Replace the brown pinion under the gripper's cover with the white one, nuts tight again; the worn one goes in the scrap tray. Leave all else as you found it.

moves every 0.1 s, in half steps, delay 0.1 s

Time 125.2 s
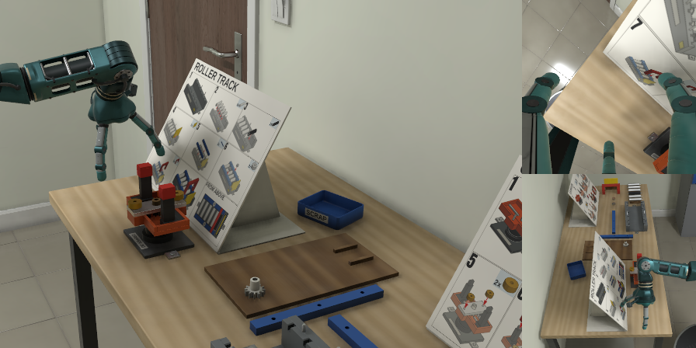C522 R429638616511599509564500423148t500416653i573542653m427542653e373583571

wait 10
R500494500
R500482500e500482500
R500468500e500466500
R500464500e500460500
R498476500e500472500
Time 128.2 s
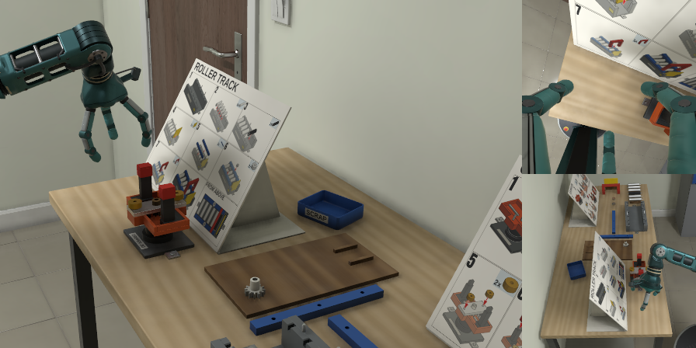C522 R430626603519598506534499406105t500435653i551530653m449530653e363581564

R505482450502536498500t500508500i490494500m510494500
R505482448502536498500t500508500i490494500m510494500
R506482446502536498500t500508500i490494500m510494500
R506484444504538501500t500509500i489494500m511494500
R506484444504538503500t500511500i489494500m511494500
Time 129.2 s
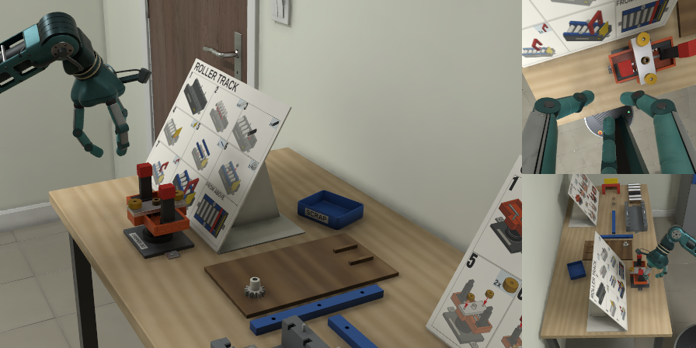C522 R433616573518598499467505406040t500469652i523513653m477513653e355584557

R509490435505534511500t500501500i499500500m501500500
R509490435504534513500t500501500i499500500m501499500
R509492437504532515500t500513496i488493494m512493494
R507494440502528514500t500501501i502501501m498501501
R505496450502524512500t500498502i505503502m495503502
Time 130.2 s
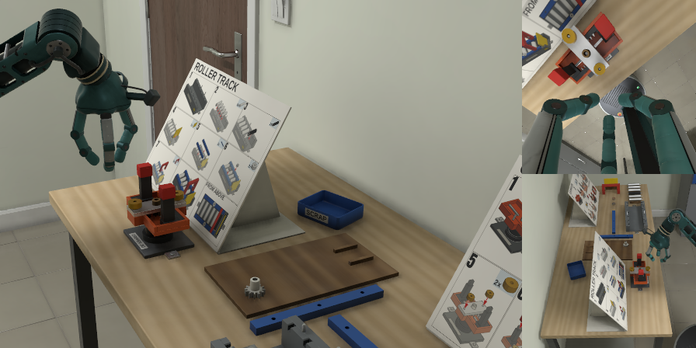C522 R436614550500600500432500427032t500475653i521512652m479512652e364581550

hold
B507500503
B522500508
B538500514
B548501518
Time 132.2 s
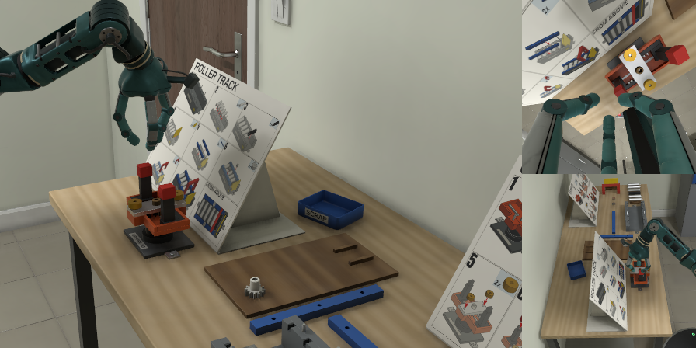C522 R450613576500600500436500423032t500475653i521512652m479512652e378581572

R491502448500514500500
R488504432500518500500
R485512423500520500500
R486522427500518500500
R488536440500514502500
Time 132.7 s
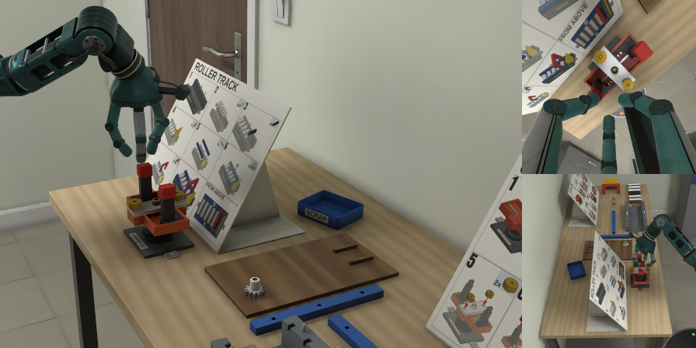C522 R448615561500600501426501433032t500475653i521512652m479512652e376582569

R494542455498510502500
R496540473498506500500
R498530486
R499516496
hold
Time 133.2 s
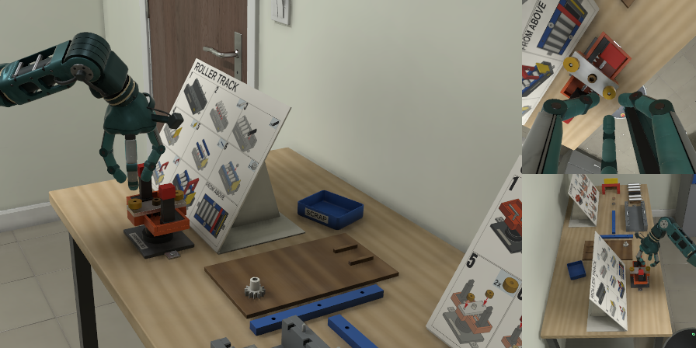C522 R446624553500600500422500437032t500475653i521512652m479512652e374582567

hold
hold
R500502500500506500500t500498500i502501501m498501501
R500504500500514500500
R500506500500522500500t500499500i501501500
R500506500500528500500m499500500
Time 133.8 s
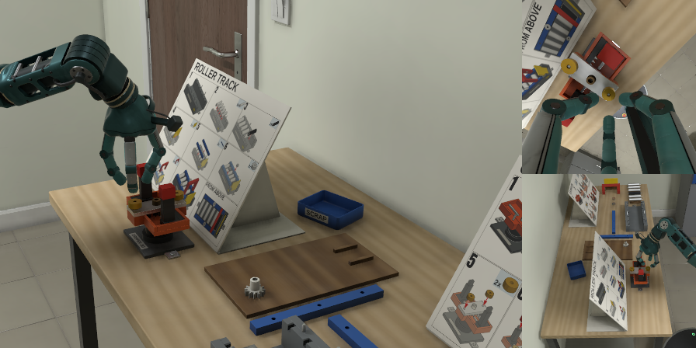C522 R446625553500600500419500441035t500474653i522513653m478513653e373583567

R500508500500532500500
R500510500500536500500
R500512500500536500500
R500510500498536500500
R500510500498536500500
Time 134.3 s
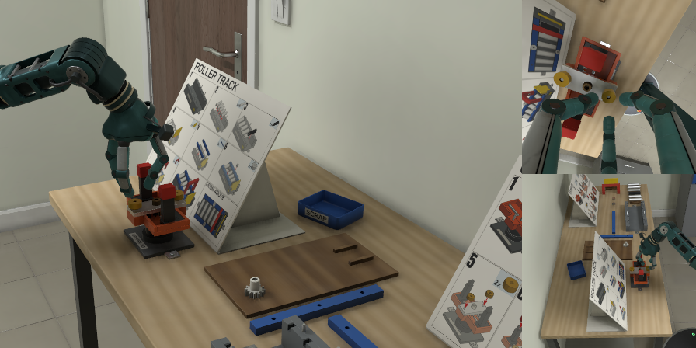C522 R446627553500600501406500466036t500474653i522513652m477513653e370584569

R500510500500536500500
R500510500500534500500
R500512500500532500500
R500518500498526500500
R498524500498518500500
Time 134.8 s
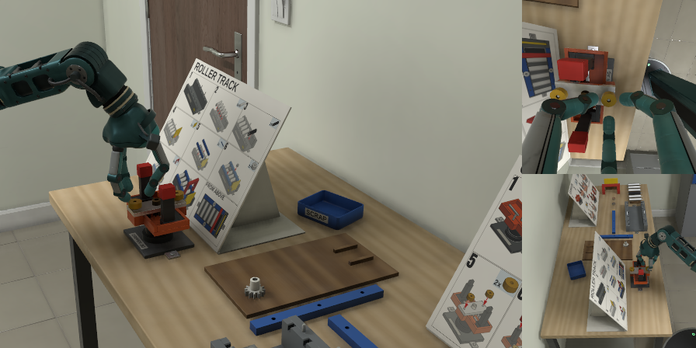C522 R446630553500600500400500496036t500474653i522513652m477513653e367584571

R498526500500512500500
R500524500500510500500
R500514500
hold
hold
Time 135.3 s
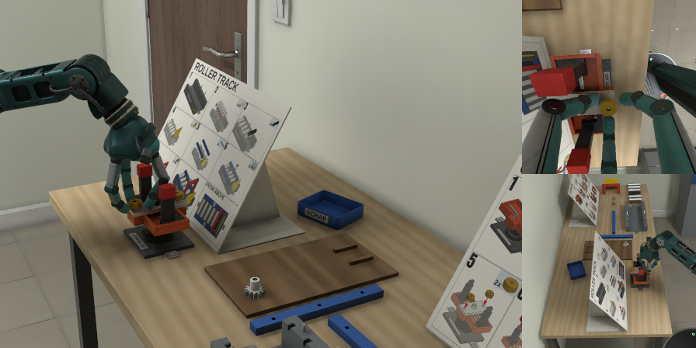C522 R446635553500600500400499508036t500474653i522513652m477513653e366584572

Rt500503500i498499500m503498500
Rt500505500i496498500m505497500
Rt500505500
Rt500505500i496498500m505497500
Rt500505500i496498500m501499500
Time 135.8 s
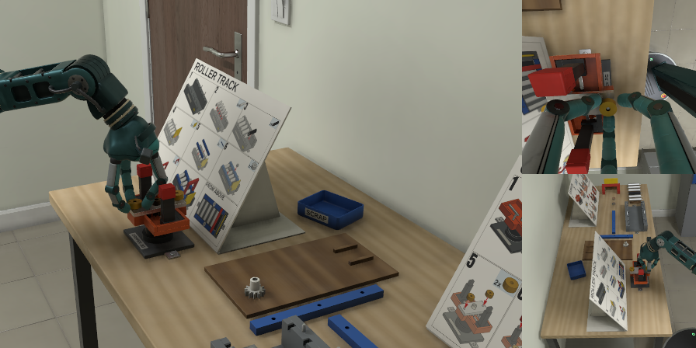C522 R446635553500600500400500508027t500479653i519511652m481511653e366584572

Rt500501500i496498500
Ri496498500
Ri496497500
Rt500504499i497498499m505497498
Rt500509497i493496496m510494495
Rt500510496i491495495m513493494
Rt500508497i493496496m509495496
Rt500509496i491495495m510494495
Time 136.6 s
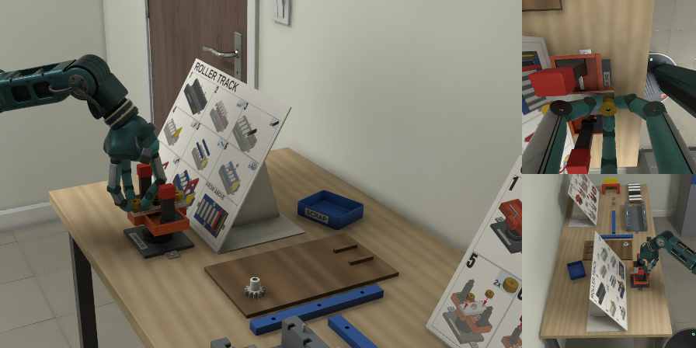C522 R446635553500600500400500508020t500481653i515508652m483510652e366584572

hold
hold
R502500500
R502500502
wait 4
Rt500514493i483489490m517490491
R502500500500494500500t500523488i474484481m527484483
R502500500500464500500t500526485i470482477m530482479
R502500500500432500500i470482476
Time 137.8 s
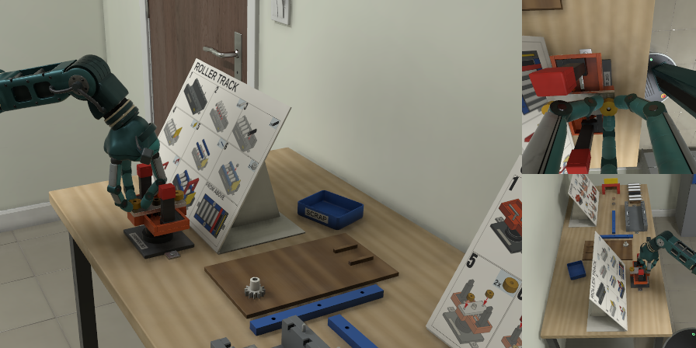C522 R446635553500600500400500506019t500482652i515508652m484509652e366584572

R502500500500414500500i470482477
R500498500502410500500i470482477
R500498500502408500500t500528482i467480472m533481474
R502500500502414500500t500531480i464478468m536479470
R502498500500444498500t500534477i461476463m539478465
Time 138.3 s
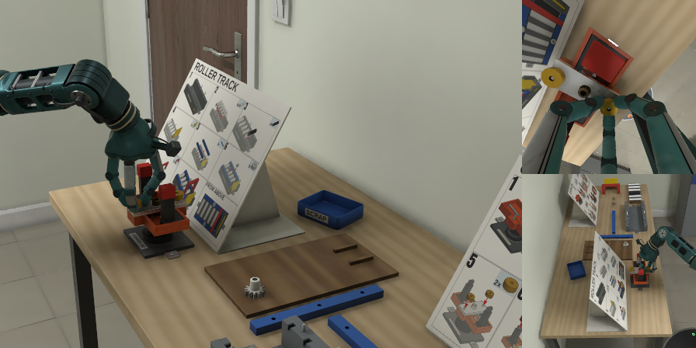C522 R446635553500600500415500447018t500483652i515508652m484509652e372583568

R500498500i461476462
Rt500533478i461476463
Rt500528482i465479470m534481473
Rt500523487i470481477m529484480
Ri470481476
Ri470481476
R500498498i470481476
Ri470481476m530484479
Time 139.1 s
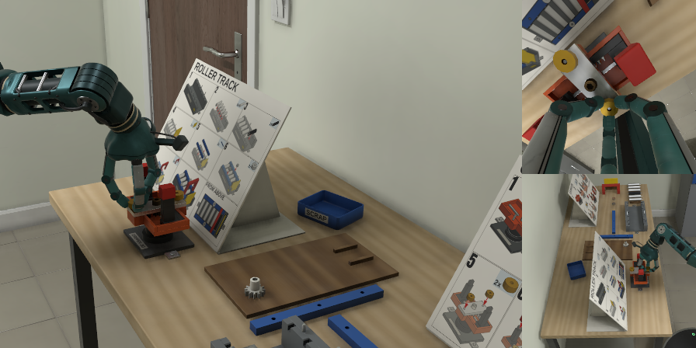C522 R446635553500600500436500423018t500483652i515508652m484509652e375582566

Rt501524486i470481476m530484479
Rt501527483i467479471m533482475
Rt501524486i470481476m530484479
Rt500513494i483489490m516491491
R500498500500502500500t500499500i499500500m501500500
Ri501500500m499500500
R500498500500502500500t500499500i501501500m499500500
R500500500500520500500t500499499i501501499m499500499
R500500500500554502500t500498499i502501499m499501499
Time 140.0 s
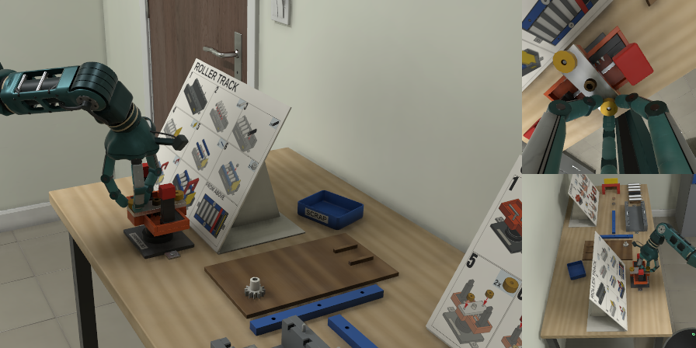C522 R447635553500600500435500424024t500480652i517510652m482511653e375582566

R498500502500578502500t500496500i504502500m497502500
R498500502500588500500
R498500502500588498500i503502501
R500500502498588498500
R502500502498570500500t500499500
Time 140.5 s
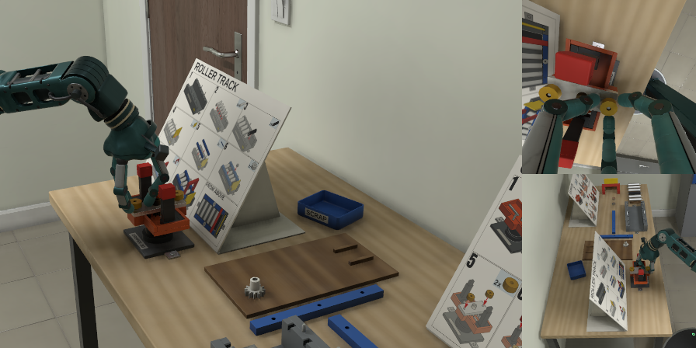C522 R446635553500600500401500484031t500476652i521512652m479512653e368584570

R502500502500538500500
hold
hold
hold
hold
hold
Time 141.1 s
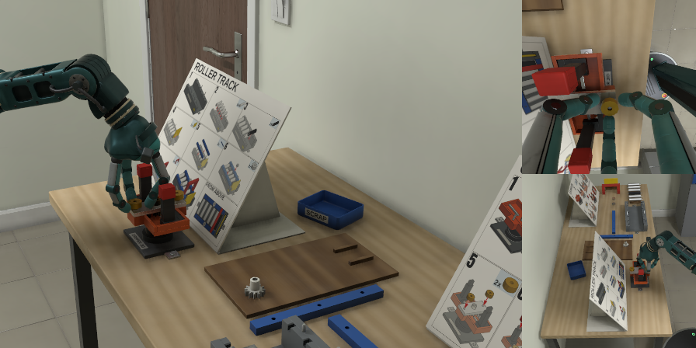C522 R447635553500600500400500508033t500475652i521512652m479512653e366584572

R498502502
hold
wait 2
Rt500504500i496497500m504497500
hold
Rt500504500i495497500m505497500
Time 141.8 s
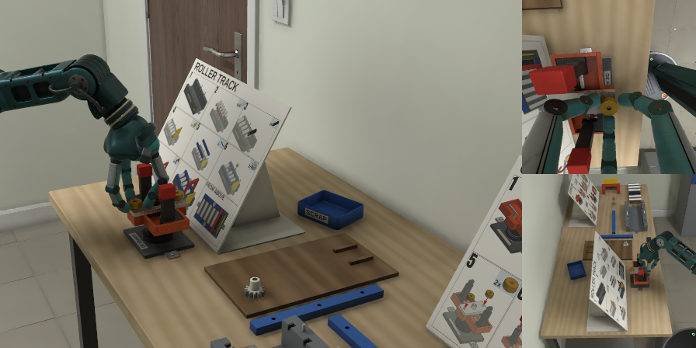C522 R446635553500600500400500508029t500478652i519511653m480511653e365584572

Rt500504500i495497500m505497500
Rt500500501i499500500m505497500
Rt500499500m502499500
R500500500500476500500t500505497i492495496m506496496
R500502500500434500500t500510495i487492493m511494493
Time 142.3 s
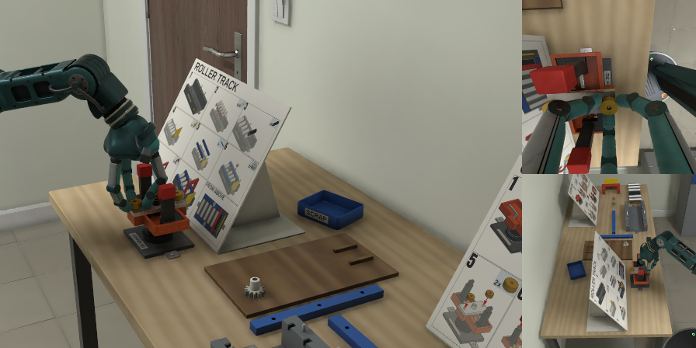C522 R446635553500600500400500507023t500479653i518510653m485509653e366584572

R500500498500402500500t500509496i488493494m510494494
R500500498500388500500t500509497i487492494m511494495
R502500498500386498500t500510496i485491492m512493494
R504500501502386500500t500512495i484491491m513493493
R504500501502410500500t500513494i482490490m515492491
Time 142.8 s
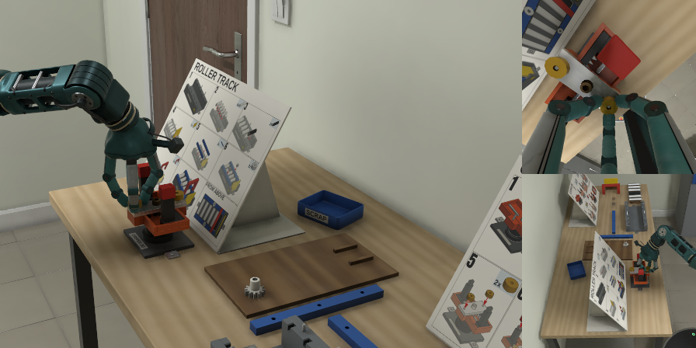C522 R446635553500600499431500428019t500481652i516509653m486508652e372583567

R504498501502450500500
hold
Rm515492492
hold
R500500500500500500500
